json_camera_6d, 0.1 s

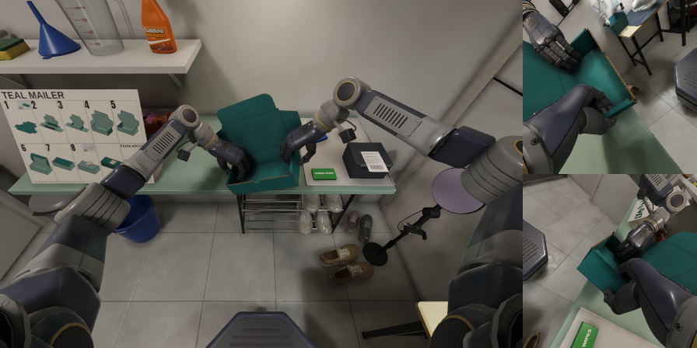R 116 -34 631, 9 64 76, -100 5 7, 8, tips 17 43 118, 20 63 123, 4 70 123, -12 79 121, -27 81 109. L -91 6 700, 8 66 75, -98 -7 16, 5, tips 15 -43 123, 21 -63 123, 4 -64 123, -12 -63 120, -27 -65 109. Base. Head 0 49. Camera 560, 0 -66 -75
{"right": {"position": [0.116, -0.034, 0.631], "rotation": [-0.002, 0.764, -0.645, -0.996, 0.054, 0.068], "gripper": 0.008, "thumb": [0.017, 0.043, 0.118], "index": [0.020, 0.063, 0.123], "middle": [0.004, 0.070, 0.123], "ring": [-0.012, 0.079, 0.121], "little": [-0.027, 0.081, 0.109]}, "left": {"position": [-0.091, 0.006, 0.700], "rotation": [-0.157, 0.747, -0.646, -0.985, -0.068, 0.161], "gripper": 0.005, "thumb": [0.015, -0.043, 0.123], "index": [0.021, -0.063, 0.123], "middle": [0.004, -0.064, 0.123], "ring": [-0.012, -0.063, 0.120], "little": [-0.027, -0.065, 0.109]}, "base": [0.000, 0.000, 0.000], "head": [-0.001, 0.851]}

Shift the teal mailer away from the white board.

{"right": {"position": [0.097, -0.041, 0.624], "rotation": [-0.135, 0.782, -0.609, -0.990, -0.082, 0.114], "gripper": 0.000, "thumb": [0.018, 0.055, 0.114], "index": [0.020, 0.053, 0.120], "middle": [0.004, 0.061, 0.122], "ring": [-0.012, 0.065, 0.121], "little": [-0.027, 0.067, 0.109]}, "left": {"position": [-0.105, -0.006, 0.711], "rotation": [-0.140, 0.747, -0.650, -0.988, -0.061, 0.143], "gripper": 0.000, "thumb": [0.019, -0.075, 0.105], "index": [0.021, -0.055, 0.121], "middle": [0.004, -0.059, 0.122], "ring": [-0.012, -0.061, 0.120], "little": [-0.028, -0.065, 0.109]}, "base": [0.000, 0.000, 0.000], "head": [0.000, 0.851]}
